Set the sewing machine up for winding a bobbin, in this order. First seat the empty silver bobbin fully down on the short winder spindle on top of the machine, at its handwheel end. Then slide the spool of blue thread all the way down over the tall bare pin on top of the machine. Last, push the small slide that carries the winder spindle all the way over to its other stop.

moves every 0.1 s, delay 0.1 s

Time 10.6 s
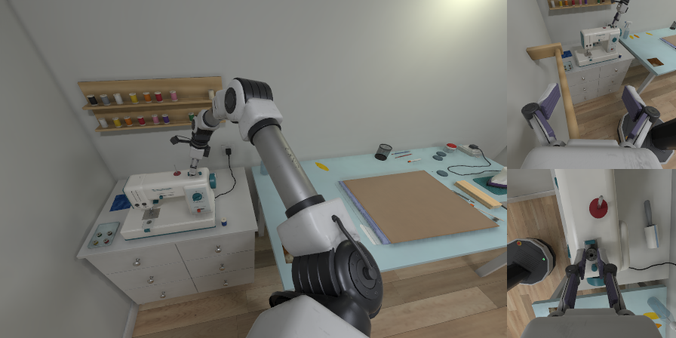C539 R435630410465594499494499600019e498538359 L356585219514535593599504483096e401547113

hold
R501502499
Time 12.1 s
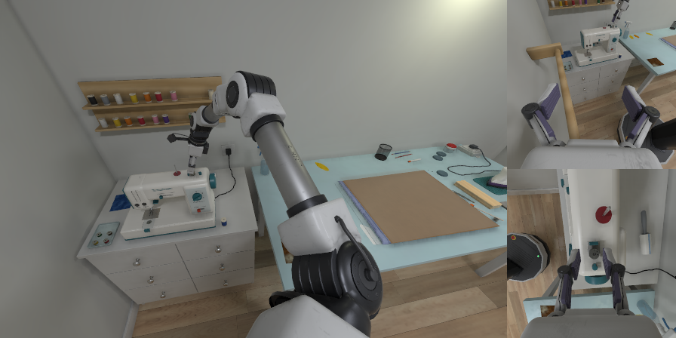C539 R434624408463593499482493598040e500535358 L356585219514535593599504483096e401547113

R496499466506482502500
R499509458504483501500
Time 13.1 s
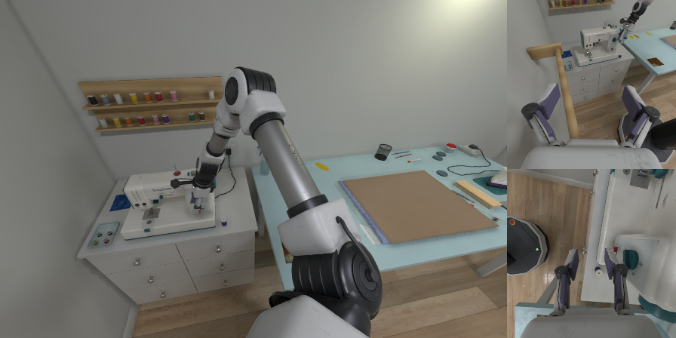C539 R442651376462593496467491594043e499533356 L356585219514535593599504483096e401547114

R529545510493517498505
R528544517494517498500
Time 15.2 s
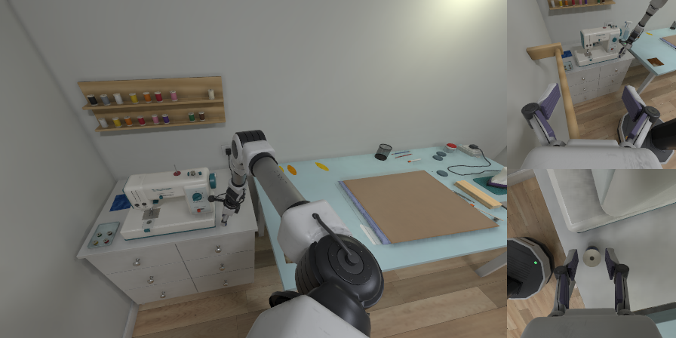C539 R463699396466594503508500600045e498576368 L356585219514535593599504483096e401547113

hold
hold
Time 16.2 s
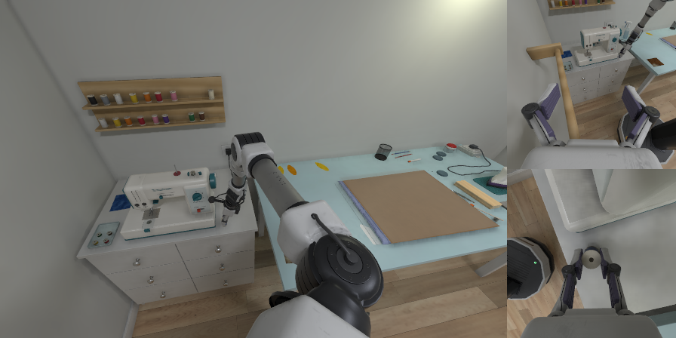C539 R464699396466594503508500600027e499576368 L356585219514535593599504483096e401547113

R501479499
R501487499
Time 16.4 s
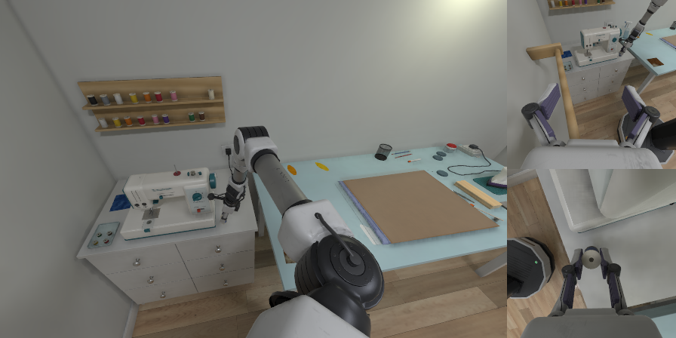C539 R464694396466594503508500600027e501571369 L356585219514535593599504483096e401547113

hold
hold
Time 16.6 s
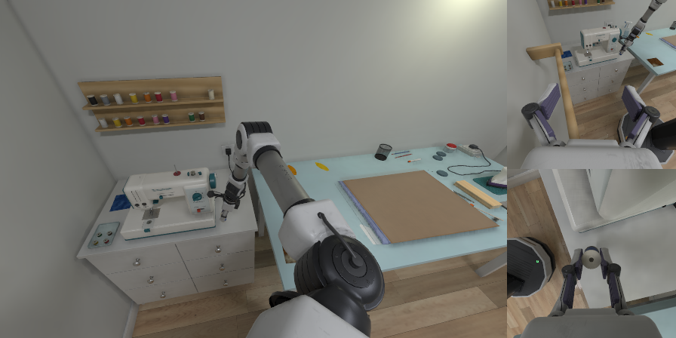C539 R463691396466594503508500600027e502568369 L356585219514535593599504483096e401547114

hold
hold
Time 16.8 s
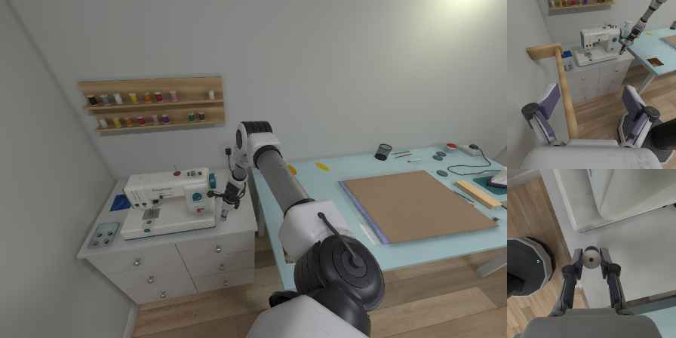C539 R464691396466594503508500600027e502568369 L356585219514535593599504483096e401547114

R501487497499503501500
R500474494498505502500
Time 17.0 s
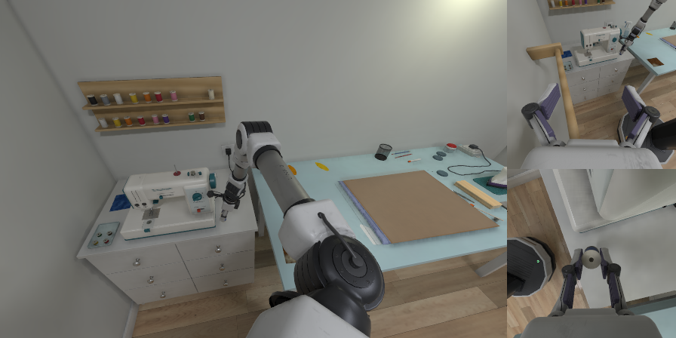C539 R464691396466594503508500600027e502568369 L356585219514535593599504483096e401547113

R493462486497505503500
R485458476495503503500
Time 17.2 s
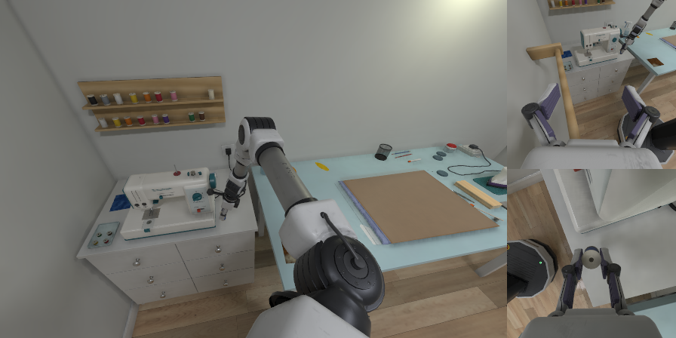C539 R463686395465594503511501599027e505563369 L356585219514535593599504483096e401547113

R475457469495500502500
R470460467496497500500
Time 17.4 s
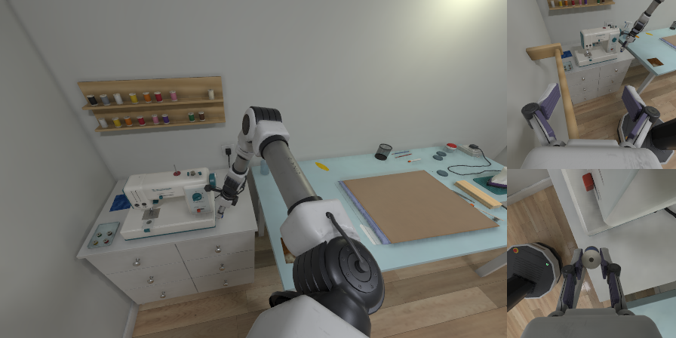C539 R460678391463593501514504599027e507556368 L356585219514535593599504483096e401547113

R466461470499495499500
R465459475501495499500
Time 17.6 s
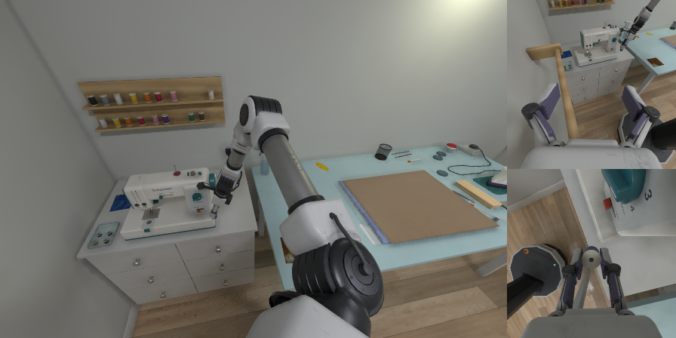C539 R454669384463593498512507599027e504549366 L356585219514535593599504483096e401547114

R464457483503495500500
R464454492505495500500
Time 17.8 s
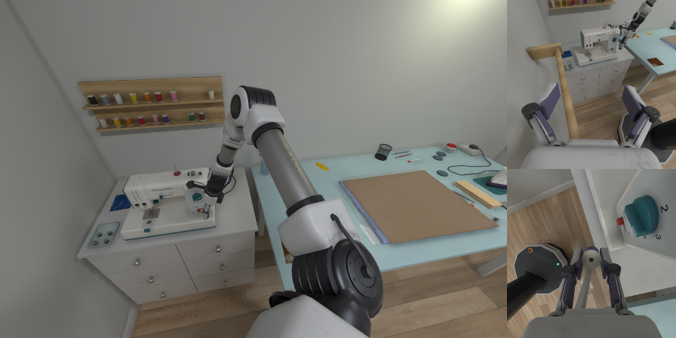C539 R447662379464593498509505599027e500541361 L356585219514535593599504483096e401546114

R465453502505497501500
R467453511505500502500
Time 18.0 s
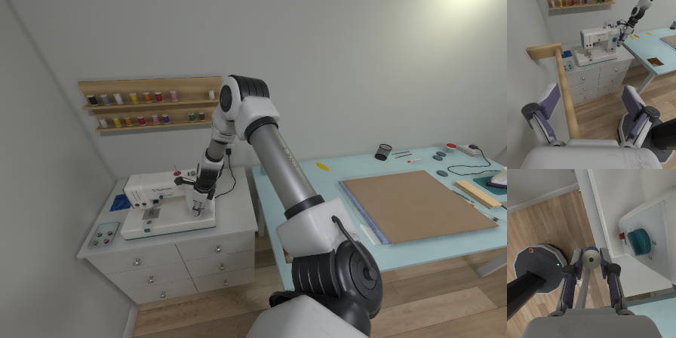C539 R440652377464593500506502600027e495535355 L356585219514535593599504483096e401547114

R470454518503502502500
R473453523501504501500
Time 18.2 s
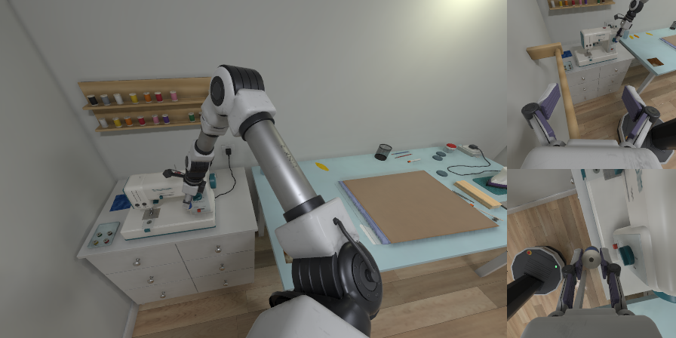C539 R433643379463593503505498600027e492529351 L356585219514535593599504483096e401547114

R477454527499507500500
R480455531498510499500
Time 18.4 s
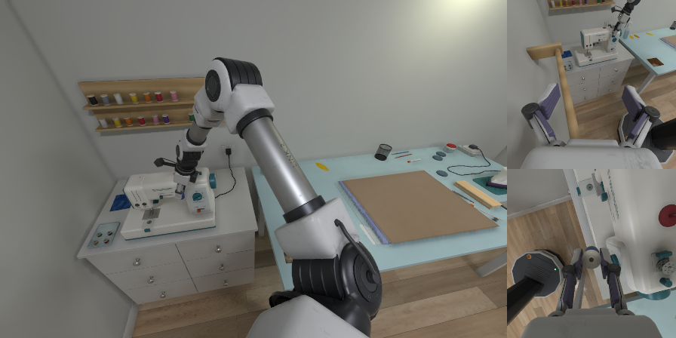C539 R427633383463593505508498600027e491526348 L356585219514535593599504483096e401547114

R483459535498512499500
R486463539498514498500
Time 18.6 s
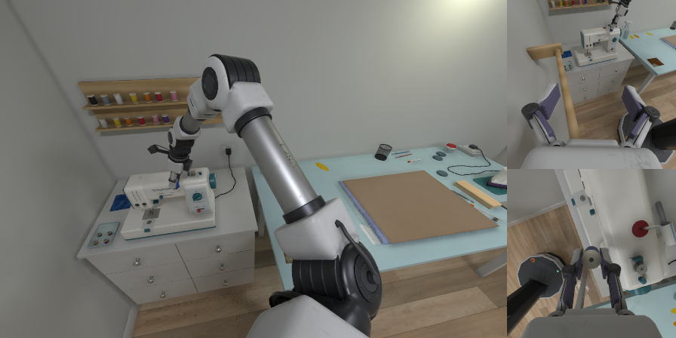C539 R422624389464593506514499599027e490525346 L356585219514535593599504483096e401547114

R489472541499515499500
R492479540500514500500
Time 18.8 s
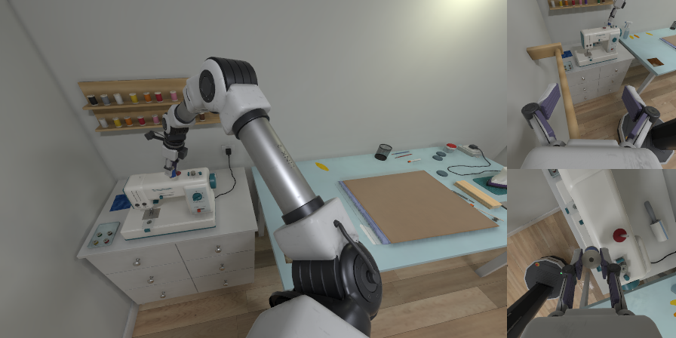C539 R419616397466594507524501597027e489527347 L356585219514535593599504483096e401547114

R495488535501512500500
R498495527502510500500
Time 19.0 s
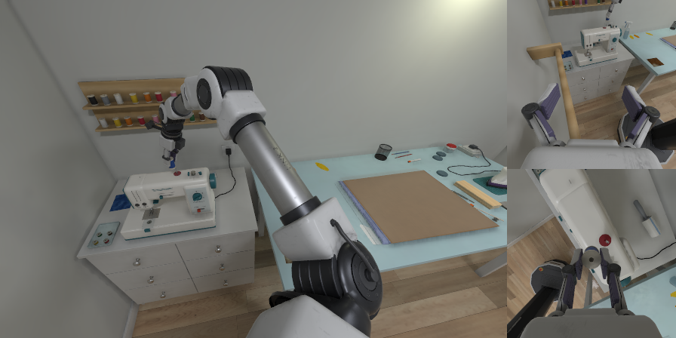C539 R417612405468594510534501594027e487531348 L356585219514535593599504483096e401547114

R499499515
R501500505
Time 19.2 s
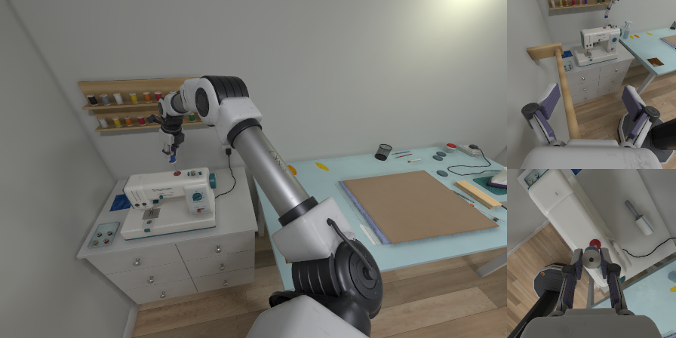C539 R416610411469594513540501592027e485535349 L356585219514535593599504483096e401547113

hold
hold
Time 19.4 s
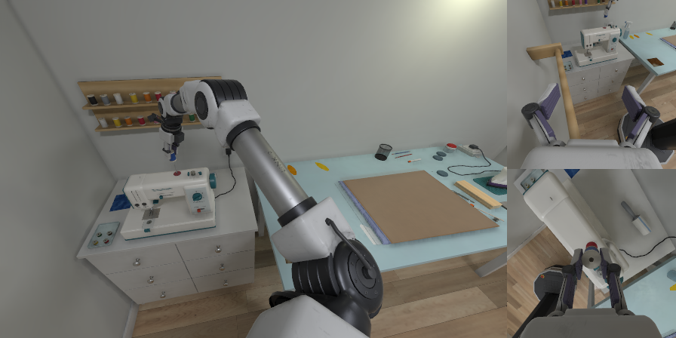C539 R415610413469594514542500591027e484536349 L356585219514535593599504483096e402547113

hold
R501507499
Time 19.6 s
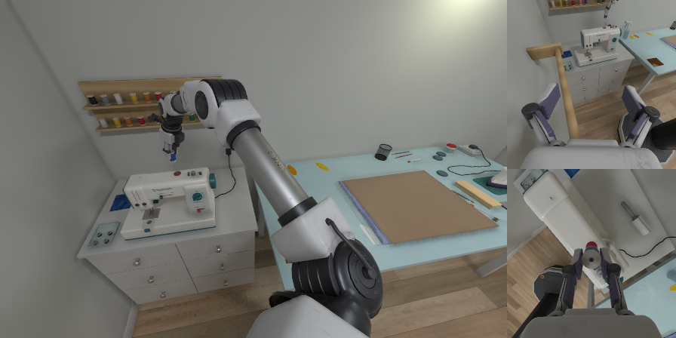C539 R415610413469594515542500591027e484536350 L356585219514535593599504483096e401547113

R501514499
R502516499
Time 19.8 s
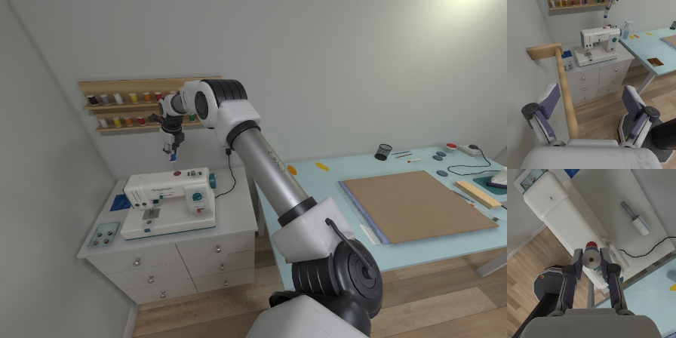C539 R415611413469594514542500591027e484536350 L356585219514535593599504483096e401547114

R502514499
R502514499
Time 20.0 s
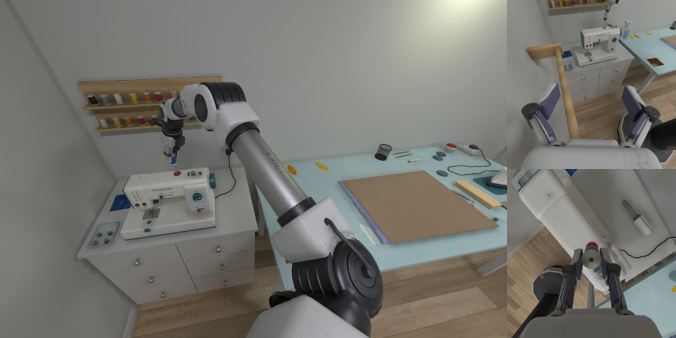C539 R415615412469594514542500591027e484538350 L356585219514535593599504483096e401547113

R502517499
R502521500
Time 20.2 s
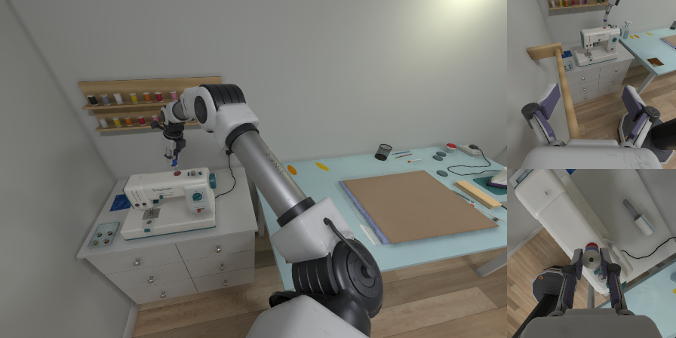C539 R415618412469594514542500591027e483539350 L356585219514535593599504483096e401547113

R502524500
R502521500
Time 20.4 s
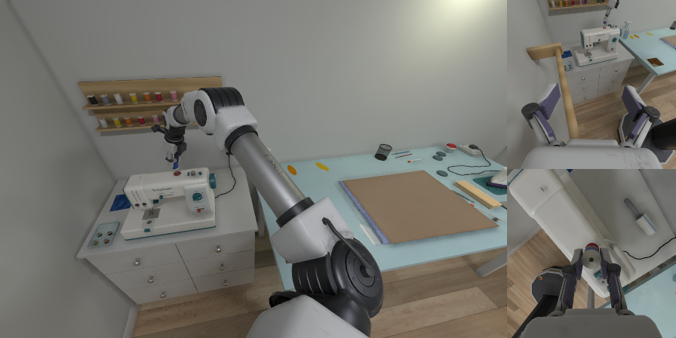C539 R415622412469594514542500591027e483541351 L356585219514535593599504483096e401547113

R502514500
R502506499
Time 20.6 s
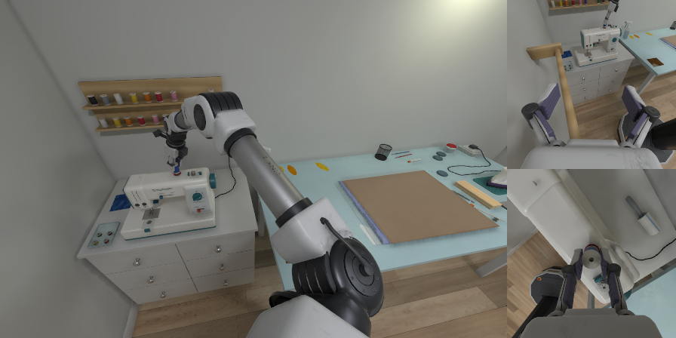C539 R415627412469594514542500591027e482543352 L356585219514535593599504483096e401547113

hold
hold
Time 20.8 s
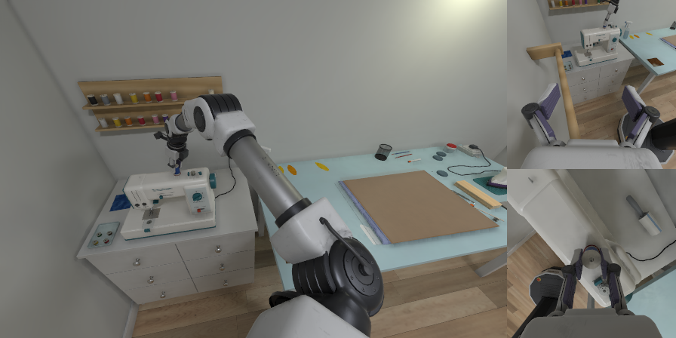C539 R415628412469594515542500591027e482544352 L356585219514535593599504483096e401547113

hold
R502500500500500500515
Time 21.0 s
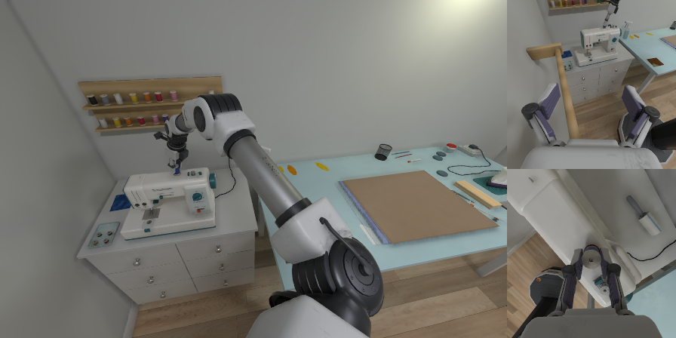C539 R415628412469594515542500591027e482544352 L356585219514535593599504483096e401547113

hold
R501500500
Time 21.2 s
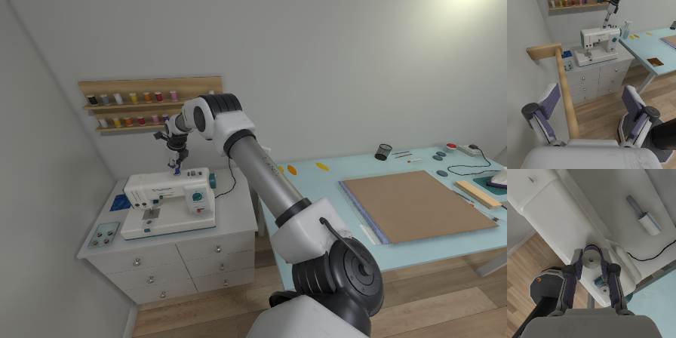C539 R415629412469594515542500591030e482544352 L356585219514535593599504483096e401547113

hold
R502497499
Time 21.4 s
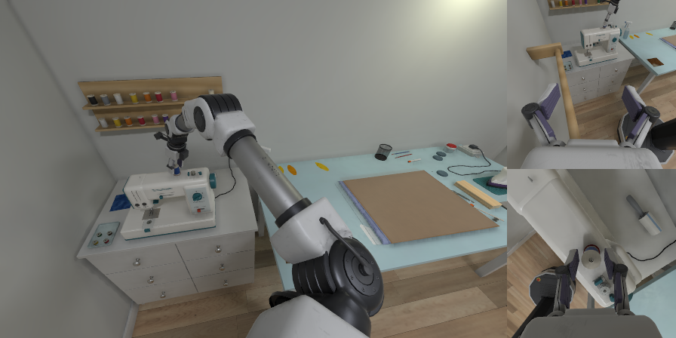C539 R415629412469594515542500591042e482544352 L356585219514535593599504483096e401547113

R504488499
R506478498
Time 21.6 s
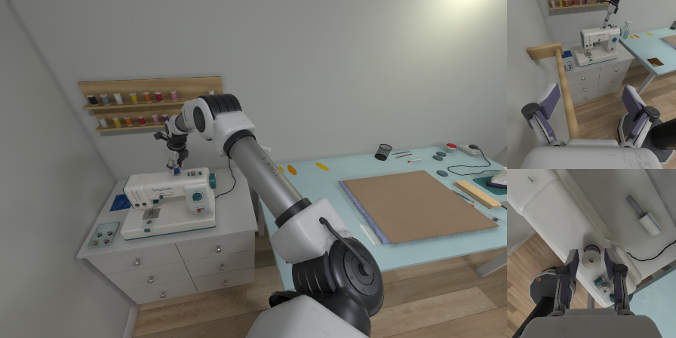C539 R415629412469594515542500591042e482544352 L356585219514535593599504483096e401547113

R509478496500497501500
R511484495500493501487
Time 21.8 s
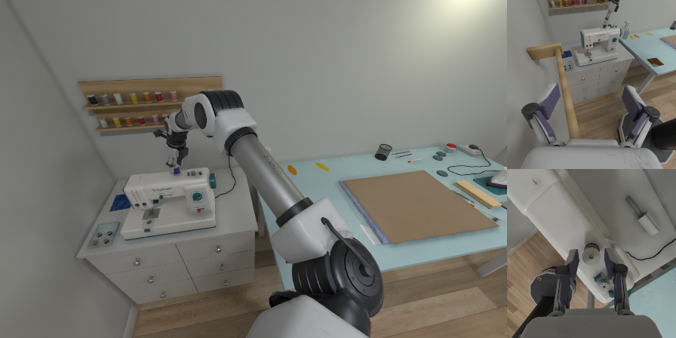C539 R416625412469594515542500591042e483541351 L356585219514535593599504483096e402547113

R513495494500488501500
R514504494500484501474
